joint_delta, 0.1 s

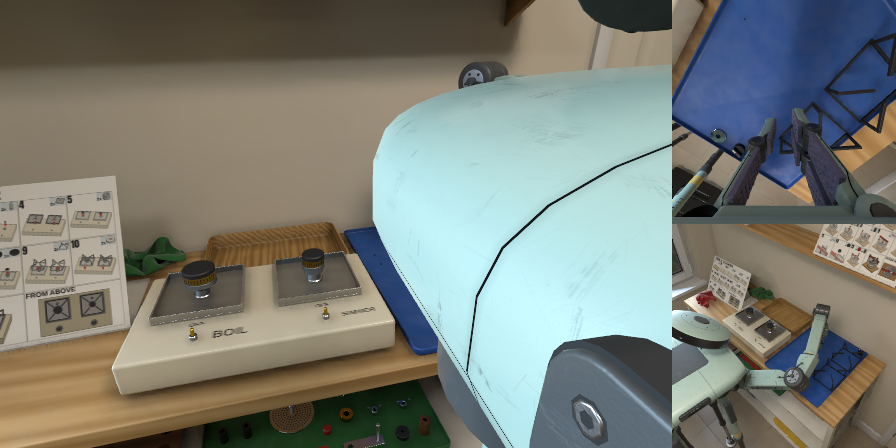R joints 67 110 -69 89 -68 110 -13, 693 -152 169, 0 1 -100, 69 -73 -1, 20. Torso joints 582. Base. Camera 6 233 443, 91 -13 -39, -15 -99 -4

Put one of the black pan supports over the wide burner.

R529501470464480487392500 T498 B500500500
